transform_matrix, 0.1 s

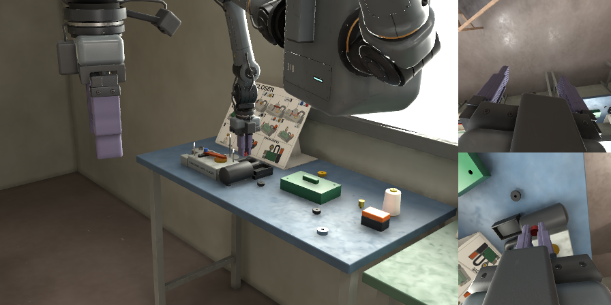R -1 -623 940, 0 0 -100, 99 17 0, 16. L 541 374 1353, 0 0 -100, 0 -100 0, 94. Base. Camera 586 1011 1550, -29 -90 -33, -95 31 1
right matrix: -0.169 0.986 0.000 -0.001 0.986 0.169 0.003 -0.623 0.003 0.000 -1.000 0.940; gripper: 0.016
left matrix: 1.000 0.000 0.000 0.541 0.000 -1.000 0.000 0.374 0.000 0.000 -1.000 1.353; gripper: 0.094
base: 0.000 0.000 0.000

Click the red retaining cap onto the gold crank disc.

right matrix: -0.246 0.969 -0.001 0.014 0.969 0.246 0.003 -0.672 0.003 0.000 -1.000 0.947; gripper: 0.000
left matrix: 1.000 0.000 0.000 0.540 0.000 -1.000 0.000 0.374 0.000 0.000 -1.000 1.353
